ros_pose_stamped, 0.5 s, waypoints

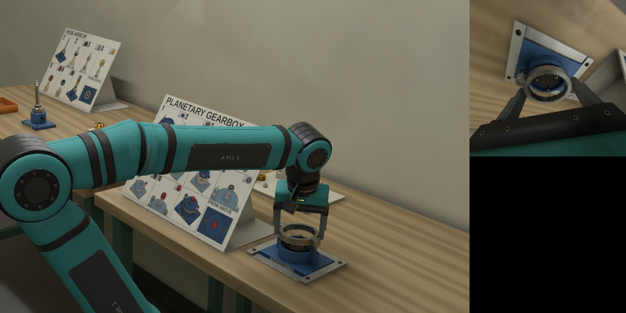R 199 -268 75, 25 -10 -96, 36 93 0, 87. Base. Camera -1027 165 696, 92 -21 -33, -20 -98 5
pose: {position: {x: 0.1989, y: -0.2679, z: 0.0750}, orientation: {x: 0.181, y: 0.974, z: -0.027, w: 0.135}}
gripper: {position: 0.0871}
base: {forward: 0.0000, left: 0.0000, turn_left: 0.000}

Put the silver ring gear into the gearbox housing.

pose: {position: {x: 0.1982, y: -0.2680, z: 0.0565}, orientation: {x: 0.181, y: 0.974, z: -0.028, w: 0.135}}
gripper: {position: 0.0787}
base: {forward: 0.0000, left: -0.0002, turn_left: 0.000}
